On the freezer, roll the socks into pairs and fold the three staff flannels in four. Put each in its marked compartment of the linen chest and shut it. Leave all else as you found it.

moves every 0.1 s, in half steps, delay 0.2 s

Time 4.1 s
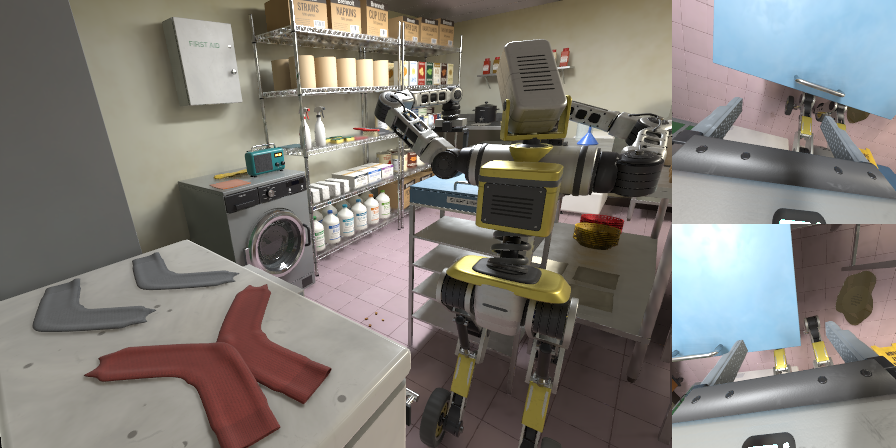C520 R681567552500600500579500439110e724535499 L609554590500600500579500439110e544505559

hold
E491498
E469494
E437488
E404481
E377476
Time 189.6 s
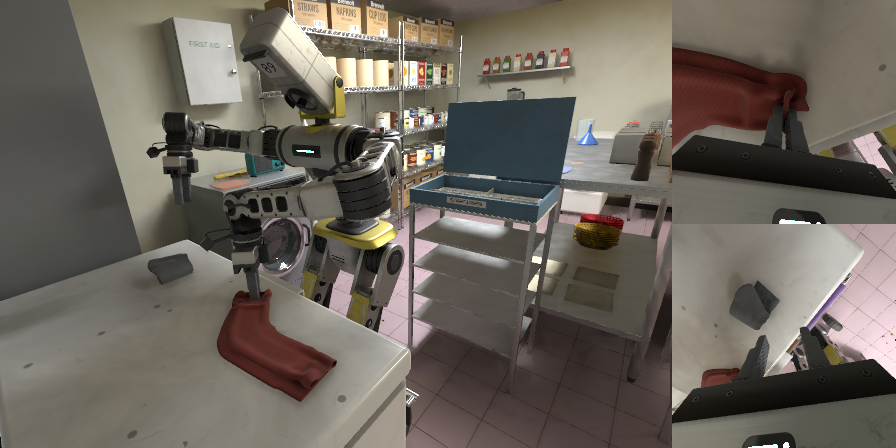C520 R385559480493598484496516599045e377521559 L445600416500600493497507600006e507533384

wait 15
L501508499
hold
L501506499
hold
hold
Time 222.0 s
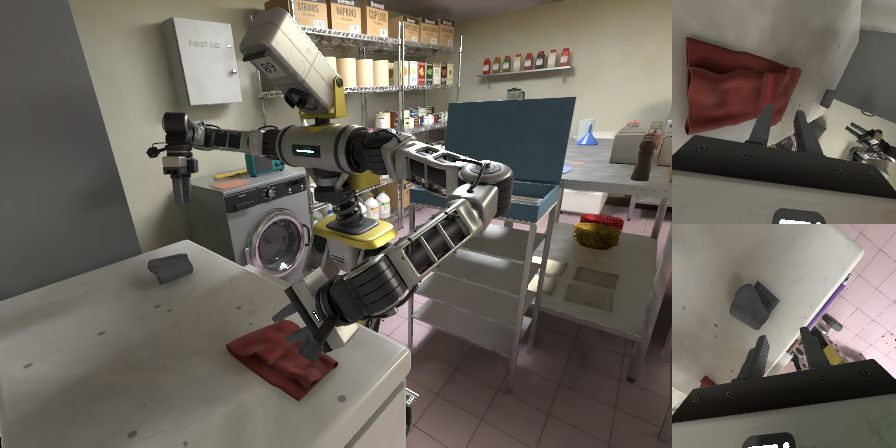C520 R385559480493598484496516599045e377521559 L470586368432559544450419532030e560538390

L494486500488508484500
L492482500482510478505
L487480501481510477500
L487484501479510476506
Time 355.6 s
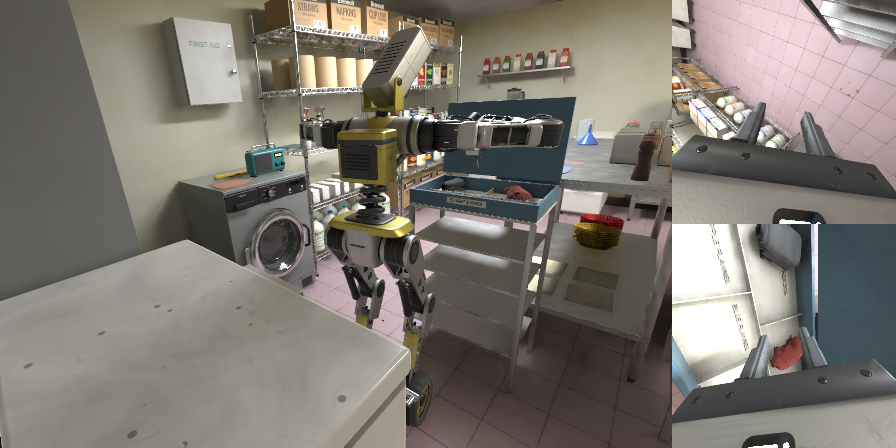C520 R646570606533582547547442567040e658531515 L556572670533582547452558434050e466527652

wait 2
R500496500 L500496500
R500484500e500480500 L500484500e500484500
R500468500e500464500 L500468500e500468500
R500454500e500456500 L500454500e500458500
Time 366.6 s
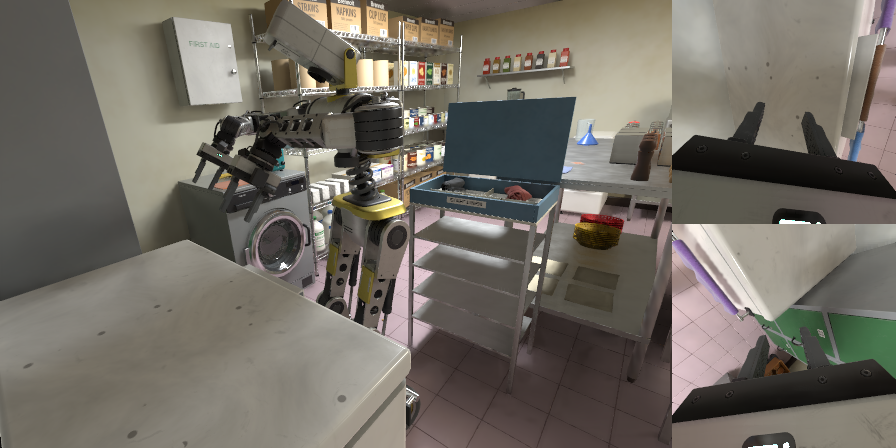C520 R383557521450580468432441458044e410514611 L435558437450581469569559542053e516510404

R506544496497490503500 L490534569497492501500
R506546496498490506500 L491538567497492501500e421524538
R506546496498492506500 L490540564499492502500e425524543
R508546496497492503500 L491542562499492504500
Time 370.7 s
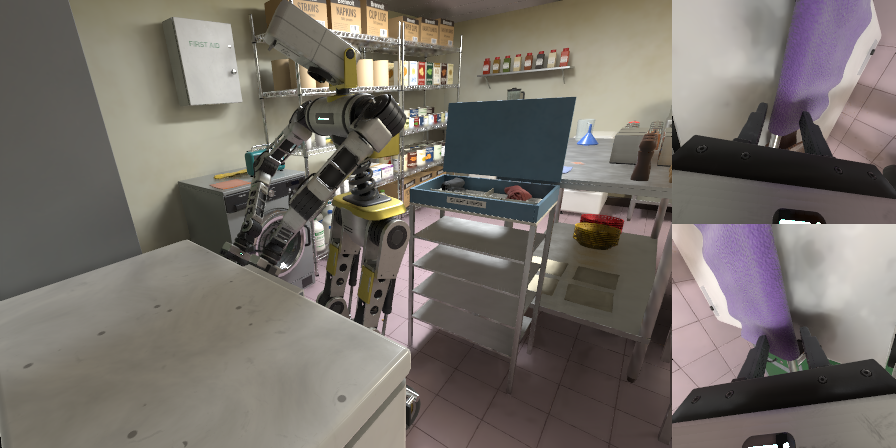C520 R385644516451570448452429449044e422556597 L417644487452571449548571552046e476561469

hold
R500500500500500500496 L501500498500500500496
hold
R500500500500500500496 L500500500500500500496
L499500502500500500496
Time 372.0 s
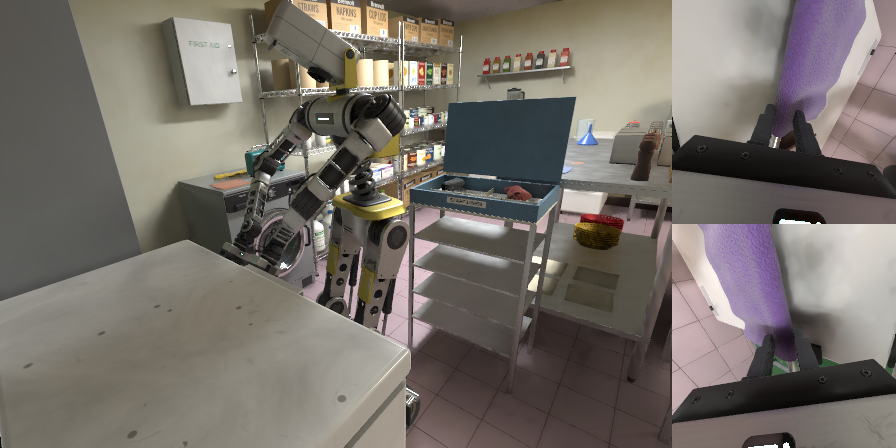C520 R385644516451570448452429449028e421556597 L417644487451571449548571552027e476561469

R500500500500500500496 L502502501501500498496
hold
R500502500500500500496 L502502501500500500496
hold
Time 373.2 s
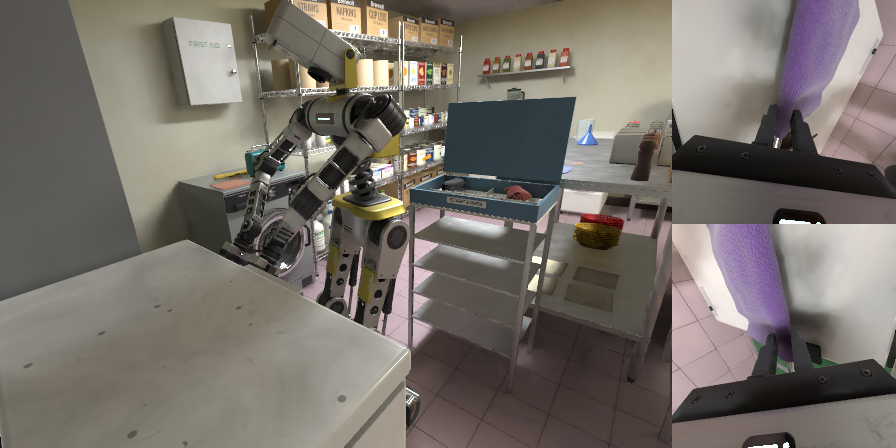C520 R385643516451570448452429449020e421556597 L416644487451570448548571551020e476561469

hold
hold
hold
hold
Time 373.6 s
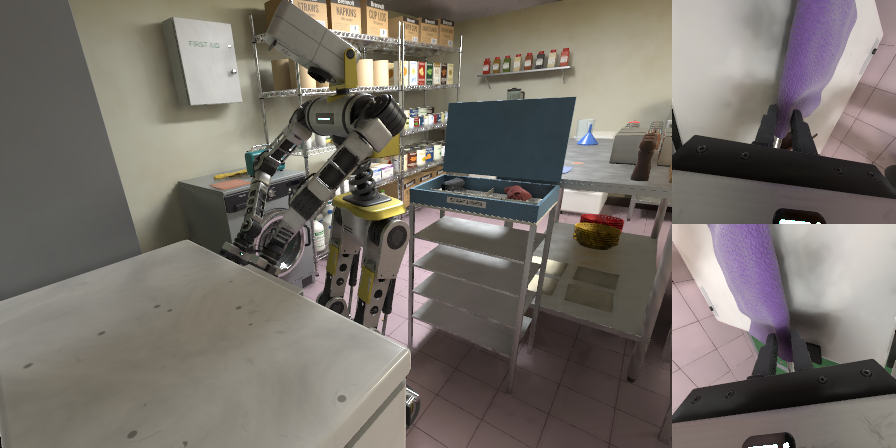C520 R385643516451570448452429449020e421556597 L416644487451570448548571551020e476561469

hold
hold
R500502500
hold
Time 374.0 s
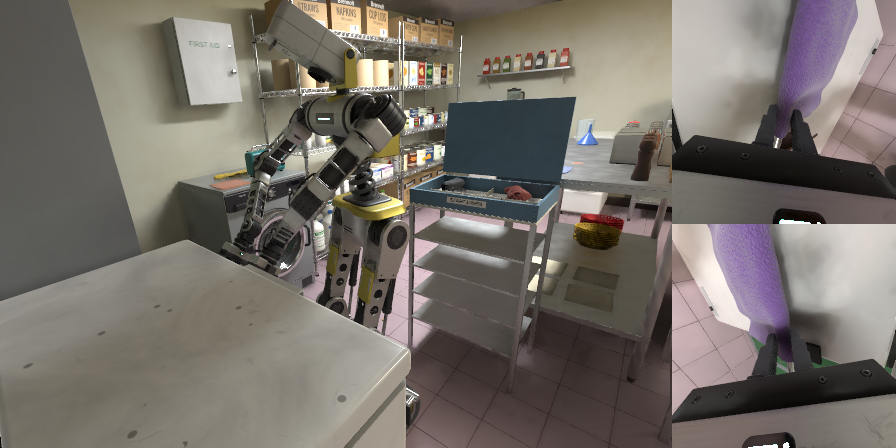C520 R385643516451570448452429449020e421556597 L416644487451570448548571551020e476561469

hold
hold
hold
hold
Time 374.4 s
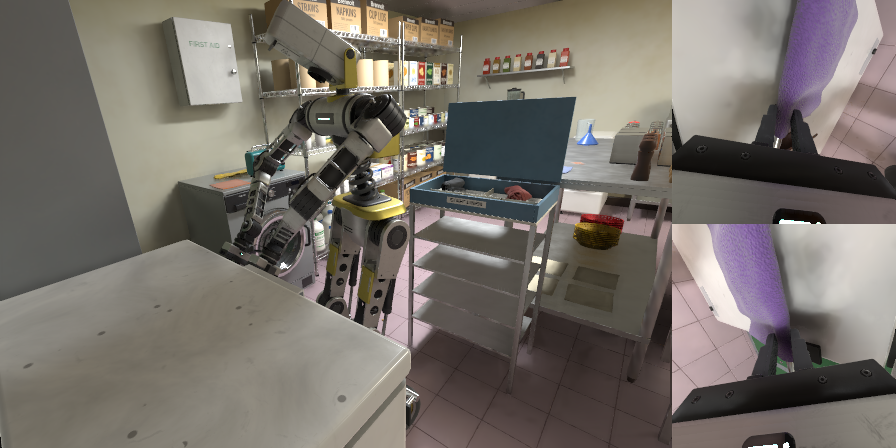C520 R385643516451570448452429449020e421556597 L416644487451570448548571551020e476561469

hold
hold
hold
hold
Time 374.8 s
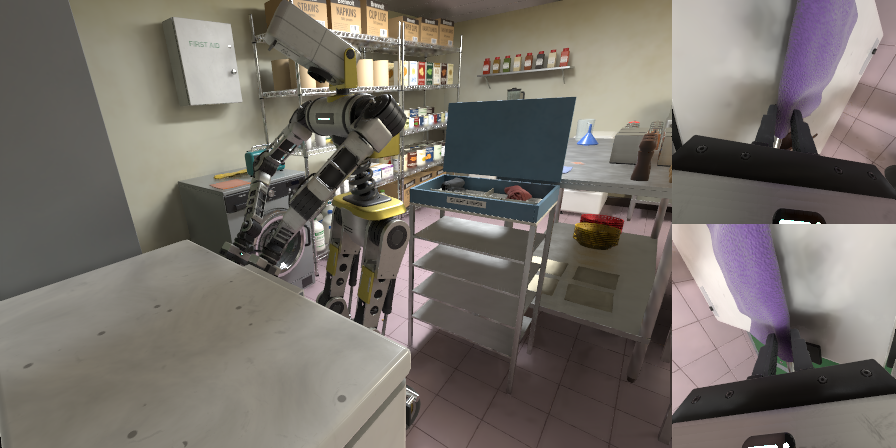C520 R385643516451570448452429449020e421556597 L416644487451570448548571551020e476561469

R502500501 L503500503
R503498503 L504498506
R505496504 L504498506
R505496504500500500505 L504498506502500501505
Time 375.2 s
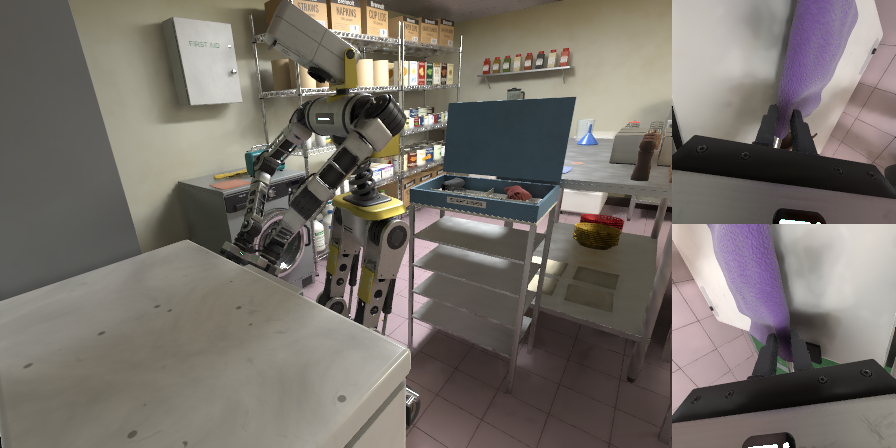C520 R385643517451570448452429449019e421556597 L417643487452571448548571551019e476561469

R503496503500500500505 L503498503502500501505
R502496505501500498505 L503498503501498498505
R501496504501500498505 L503496503501498498505
R501494503500500500505 L503496503500500500505
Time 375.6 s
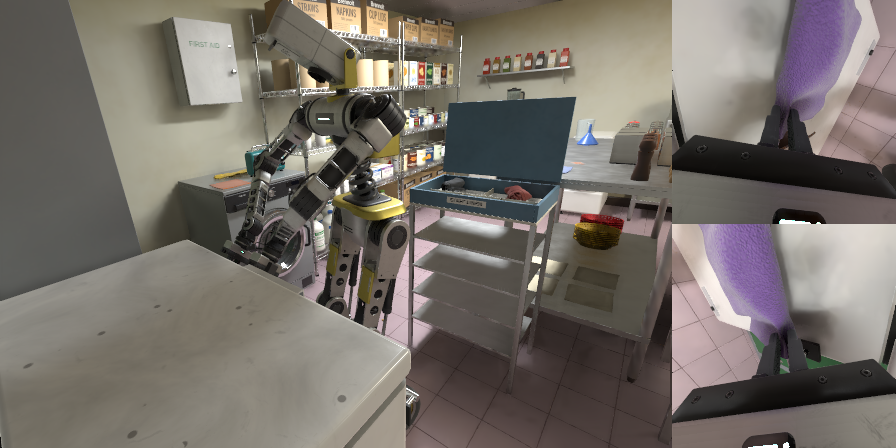C520 R386642517451570448452429449010e421555599 L418642488451571449548571552010e476560468

R504494501500500500505 L503496503
R503494503 L503496503500500500505
R503494503500500500505 L503494503
R503494503 L501496503500500500505
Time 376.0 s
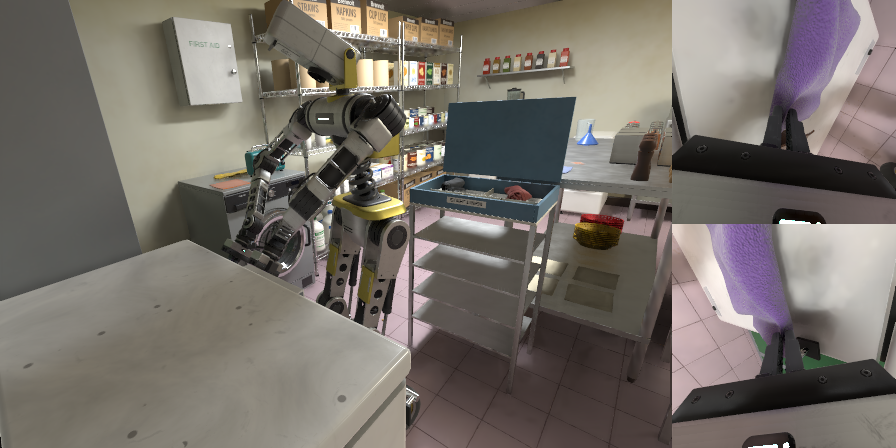C520 R387641518452571448451429448006e421554600 L418641489452571449548570552007e476560468

R503496503 L501496503
R503496503 L502494505
R506494502 L502494505
R505494504 L503494503
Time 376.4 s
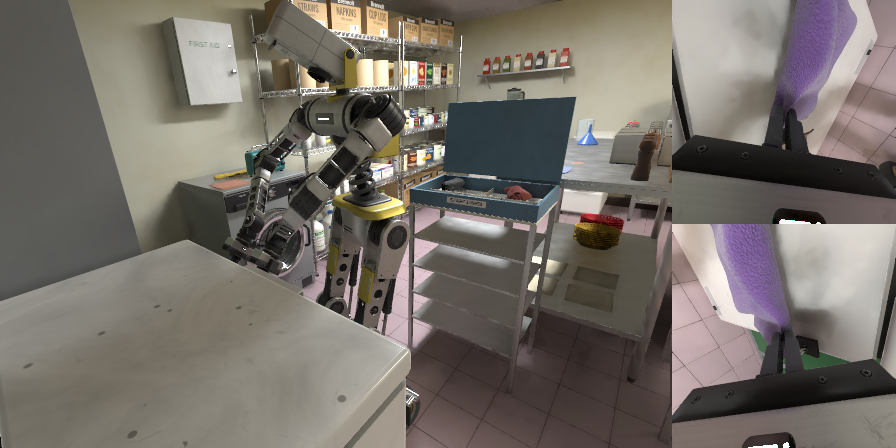C520 R388640519452571449451429448006e421553601 L419640490452571449548570552006e475560467

R504496506 L503494503
R502496505 L502494505
Le495494502
hold
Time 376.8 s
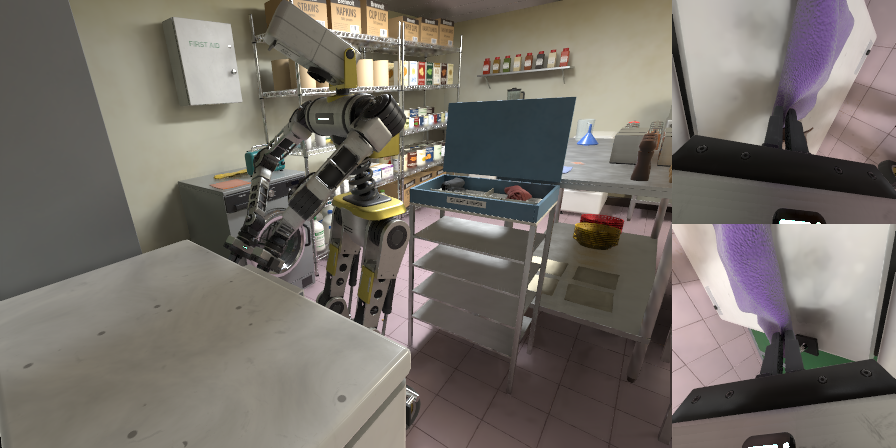C520 R389639520452571449451429448006e421553602 L420639491452571449548570552006e475560467

hold
R503500499
hold
hold
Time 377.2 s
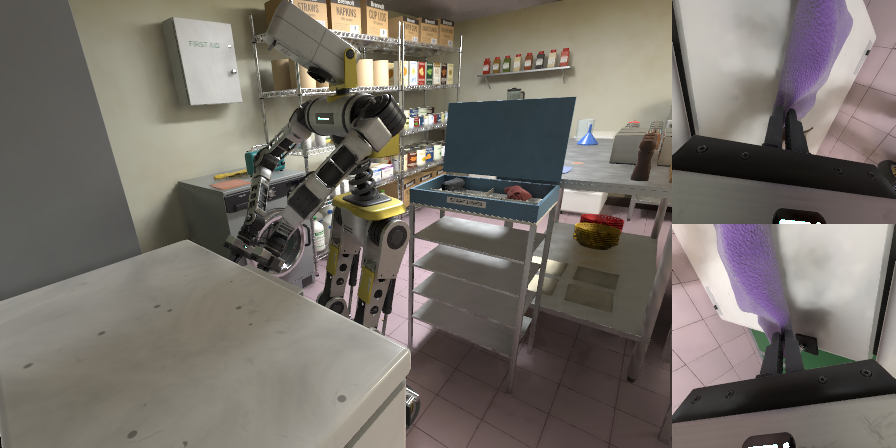C520 R389638520452571449451429448006e421552603 L420639491452571449548570552006e475559467

hold
hold
hold
hold
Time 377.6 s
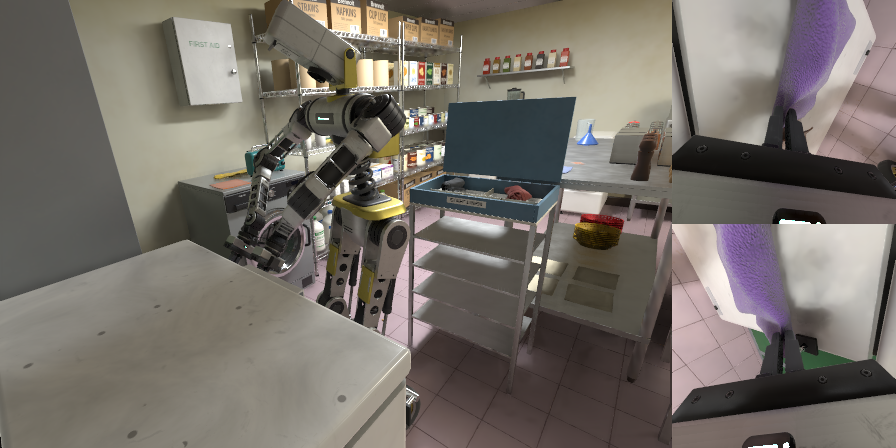C520 R389638520452571448451429448006e421552603 L420639491452571449548570552006e475559467

hold
hold
hold
hold
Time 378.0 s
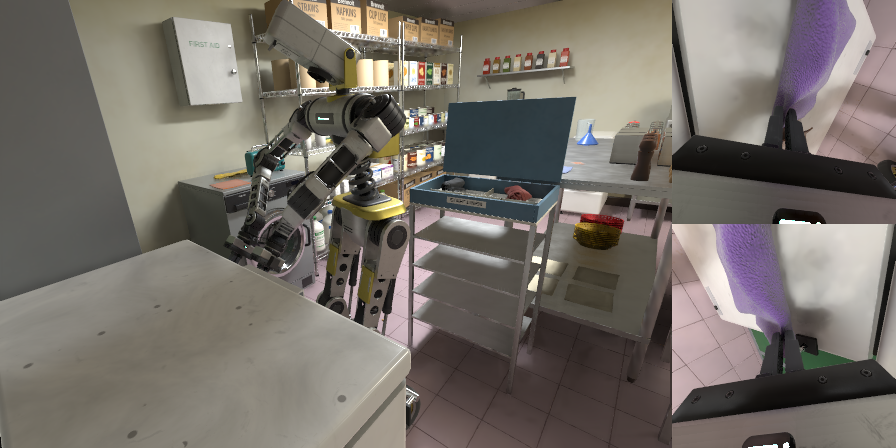C520 R389638520452571448451429448006e421552603 L420639492452571449548570552006e475559467

hold
hold
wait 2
R499496502 L500496500
R501490503 L502490501
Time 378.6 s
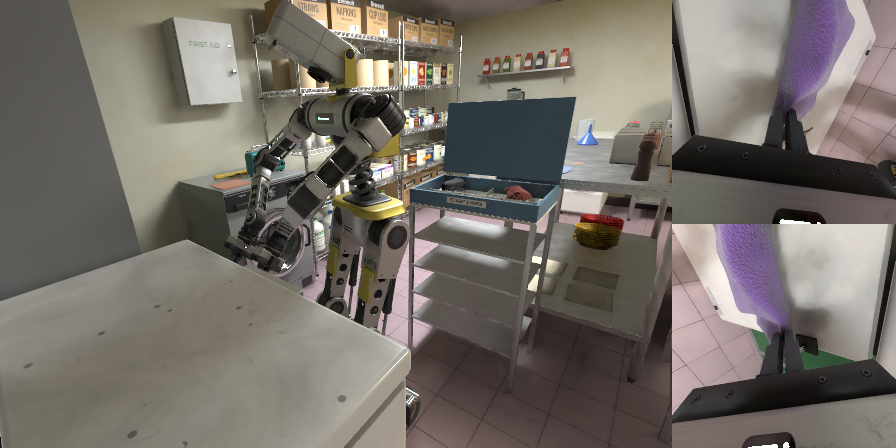C520 R389638520452571448451429448006e421552603 L420639492452571449548570552006e475559467

R503482503 L502480501
R503474503 L504474501
R502464505 L503464503
R505456504 L503456503
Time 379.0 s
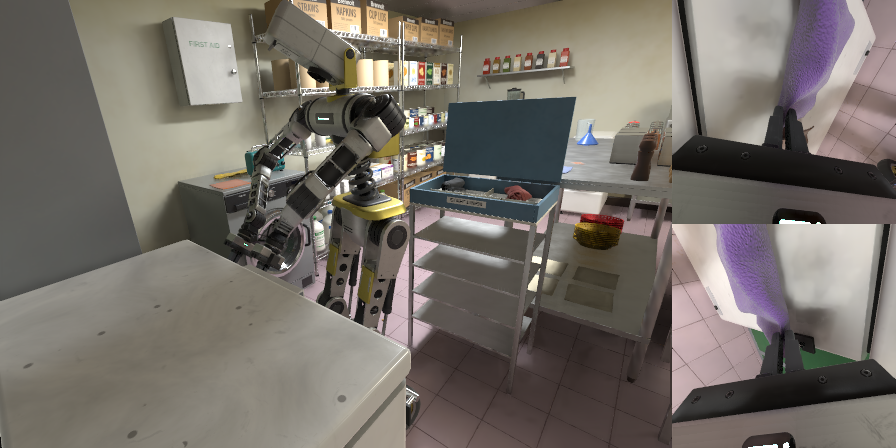C520 R389636520452571448451429448006e421551604 L420636492452571449548570552006e474558466

R503450503 L506450502
R503446503500498500500 L506446500e486476480
R501444503 L504444501498500499500e485472482
R501446503 L503446499e487476483
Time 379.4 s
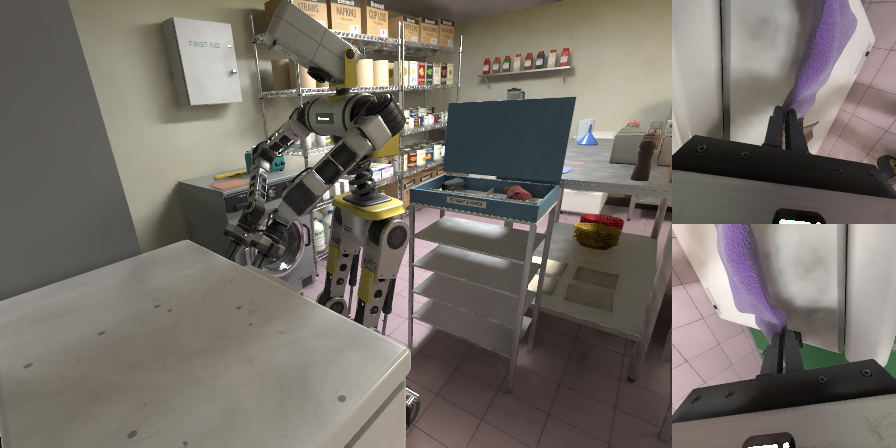C520 R390626521452571449451429448006e419546608 L421626492452571449548570552006e472555461

R501444498503500499500 L503446497e490476480
R501442492 L504444495501500498500
R504442489503500499500 L503442492
R507446487 L504444489503500499500
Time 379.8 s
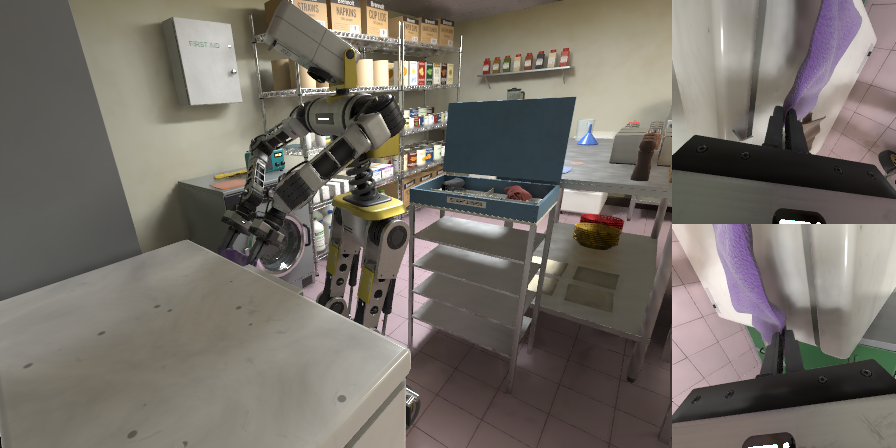C520 R390613521452572449452430447006e417539612 L422614492452571449549570552006e470549457

R505446485501500498500 L507444487503500499500
R505446485501500498500 L507446486
R506446483503500499500 L506448483501498498500
R509446482503500499500e485476488 L505448480
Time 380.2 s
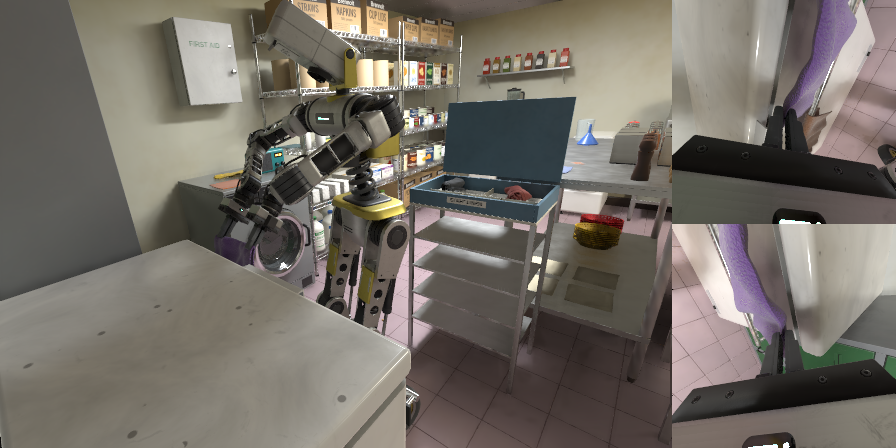C520 R392601518453573450451431447006e415533612 L423601490453573450550569553006e469544451

R509450480 L505450480501500498500e499468472
R509452480501500498500 L505452480
R506452477 L504450476501500498500
R504450472 L504450472
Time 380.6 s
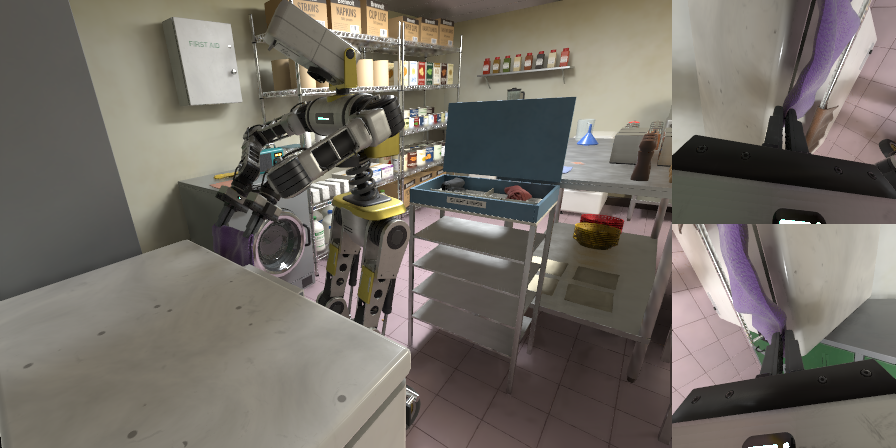C520 R394589514454574451450433446006e412527610 L424589485454574451550568554006e469536444

R499450466 L501448466e501448466
R499450461 L498448463e497424467
R496452458 L495450460e504426465
R495456456 L496454456e515444463
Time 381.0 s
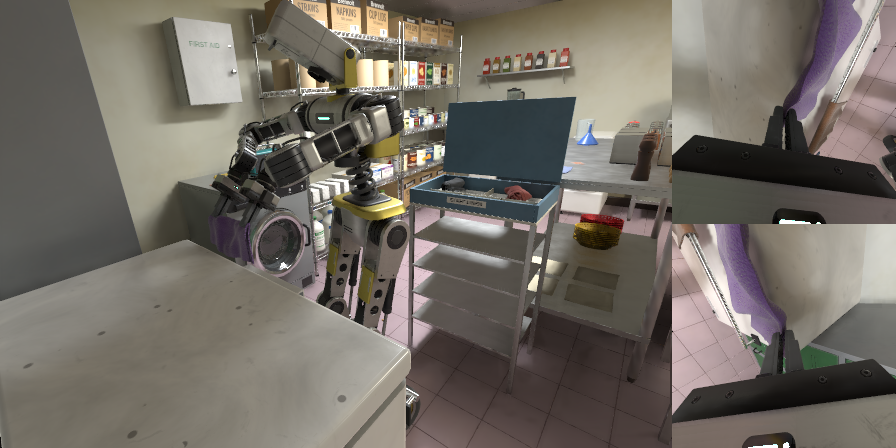C520 R394579508454574451450433446006e409525606 L425579479454574451551567554006e469530438

R493462453 L495462454
R491470452 L493470455
R489478454 L489480454
R488486455 L486488455
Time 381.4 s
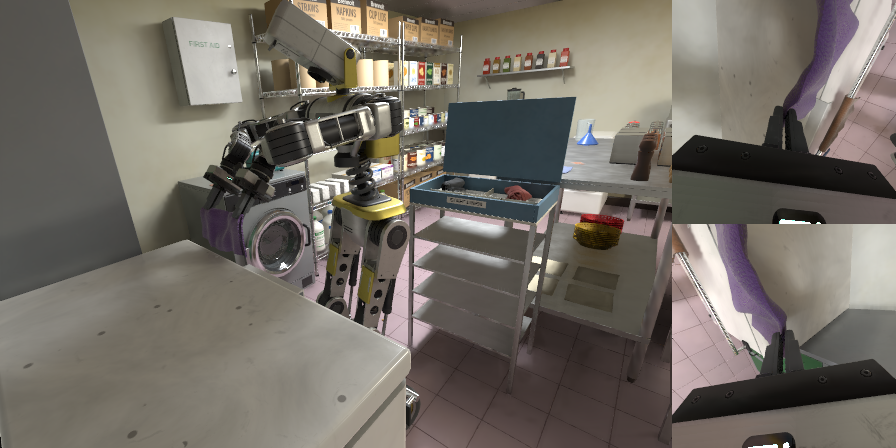C520 R393570498454574451450433445006e405523597 L424570470454574451551567554006e472517431

R486494457 L485496452499500502500
R484500454499500502500 L485500452
R481500451497500501500 L486500450497500501500
R480498448497500501500 L484498450
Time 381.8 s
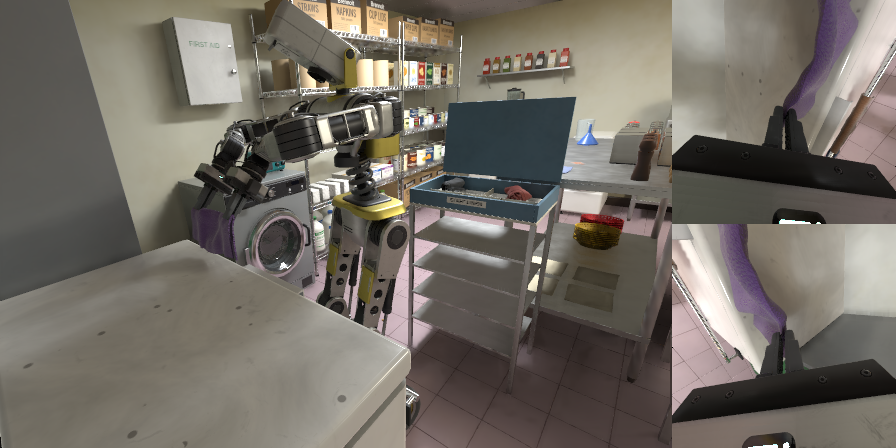C520 R390568489454574451450433446006e403522588 L421568460454574451550567554006e478514424

R480498448497500503500 L480498448497500503500
R479500446 L479498446
R479500446e500496453 L477500445
R479498446497500501500e501492449 L476502447499500502500
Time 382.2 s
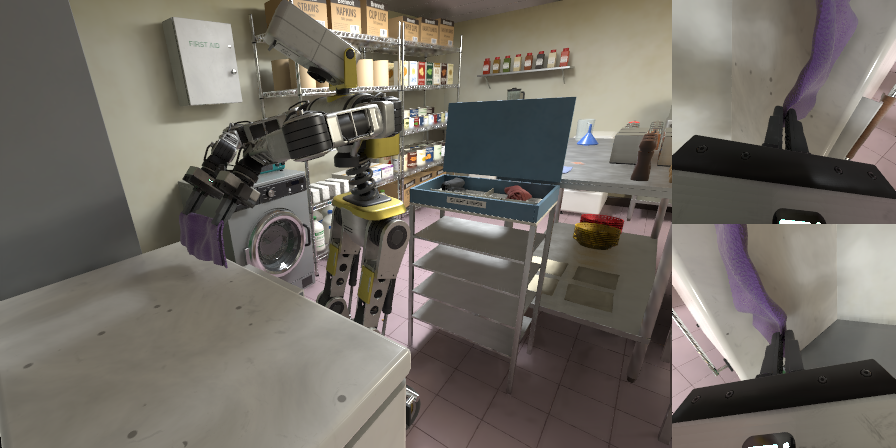C520 R385568477453573450451431447006e402523578 L417567449453572449549569553006e483513419

R478498448e503498455 L478500450
R478498454499500502500 L479498452497500501500
R480498461499500502500 L480498461
R484498469 L484500469499500502500
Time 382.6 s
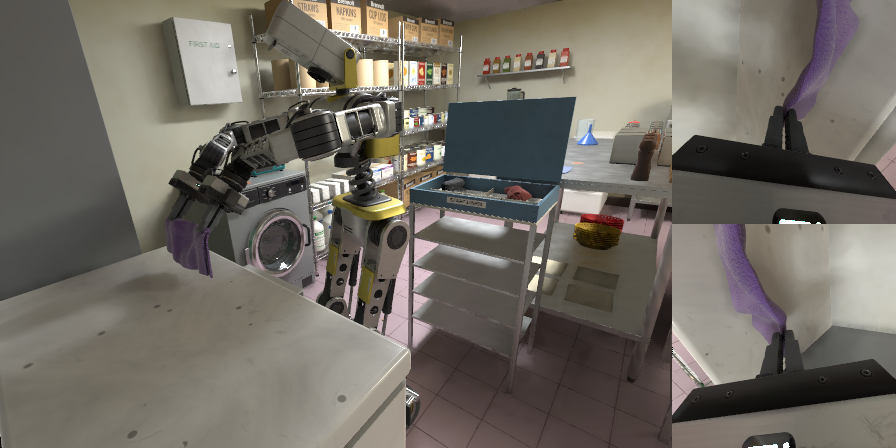C520 R380568466453572449451430447006e402522567 L412567437452572449549570552006e488513416

R490500480497500501500 L488500479499500502500
R494500487 L492502487
hold
hold
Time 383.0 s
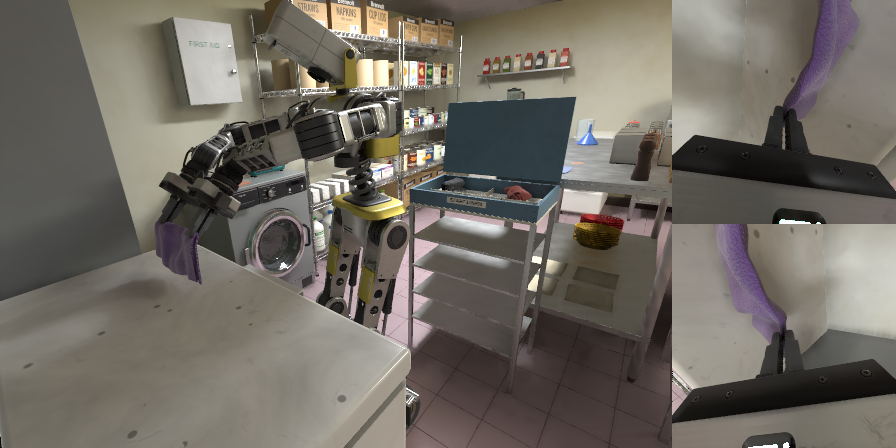C520 R377568460452571449452430448006e403523560 L408567431452571448548571552006e489513415

hold
hold
hold
hold
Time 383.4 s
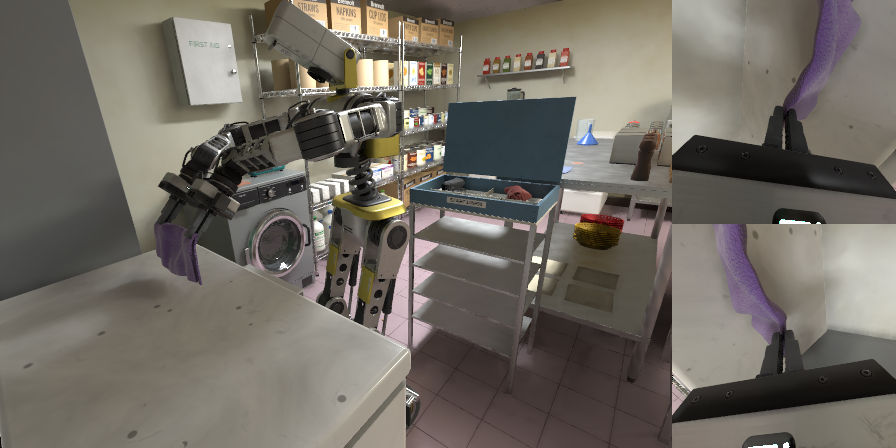C520 R377568459452571448452429448006e403523560 L408568431452571448548571552006e489513415

hold
R495502496 L496502494
R490506492 L493506491
R487512489497500501500 L488514485499500502500
R483516488 L487518483
R488520492 L491522488497500501500
R495522496499498502500 L498524495497500501500
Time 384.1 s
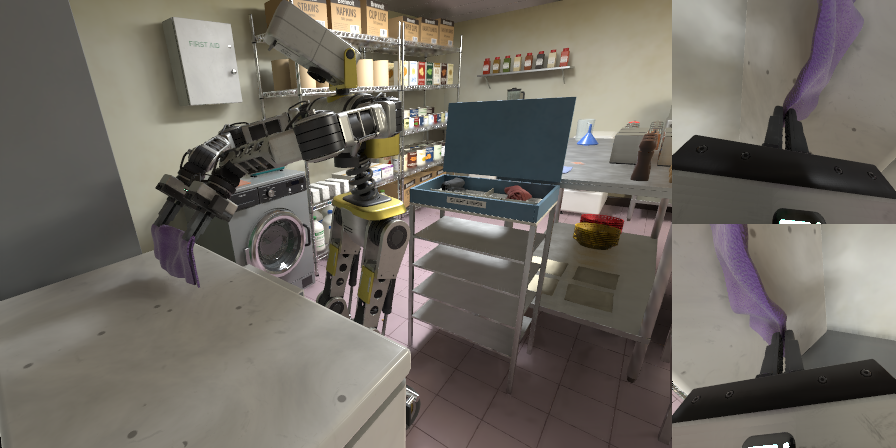C520 R375569458452570448452429449006e404524559 L407569429452570448548571552006e489514415

R501524503497500503500 L505524504
R508524507 L509524510499500502500
R512526513 L512526513
R512526515499500502500 L514526515497500501500
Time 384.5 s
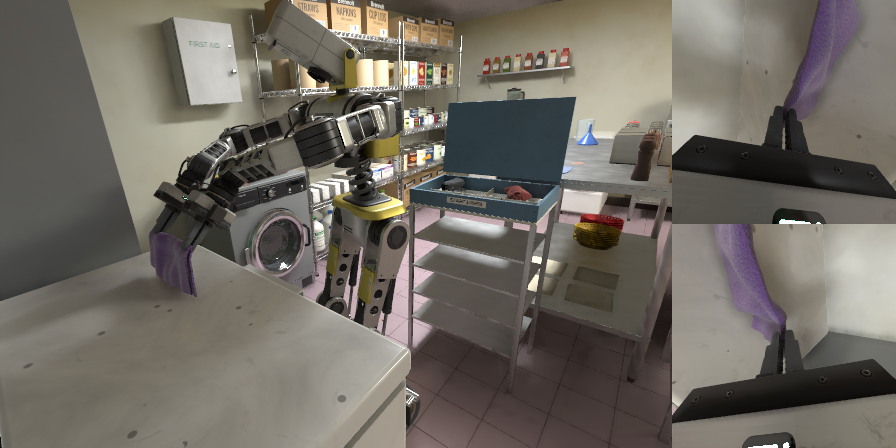C520 R374574457451569447453428449006e405527558 L406574427451569447547572551006e489516416

R512524515 L514524515
R514524515497500501500 L514524514497500501500
R514524515497500501500 L514522514
R512524515 L514522515497500503500
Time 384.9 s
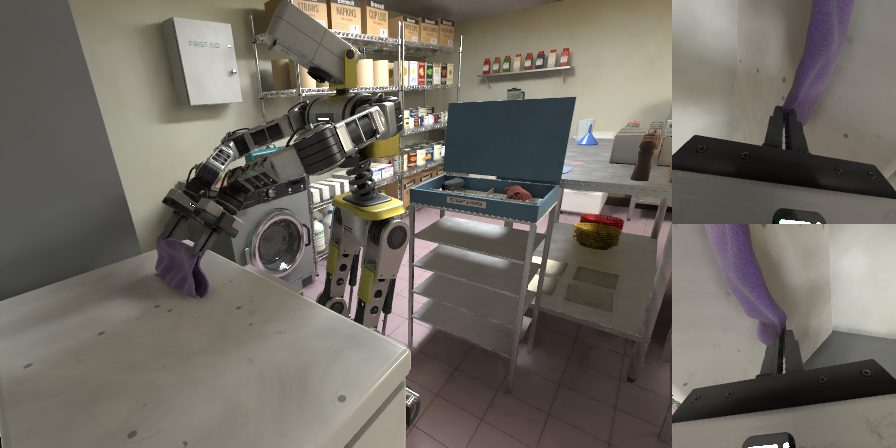C520 R376579460450568447454427450006e405530561 L409579431450568446546573550006e489520416

R514520515499500502500 L514520515
R514518515497500503500 L514520515
R516520516 L514520515499500502500
R516520516497500503500 L513520517497500503500
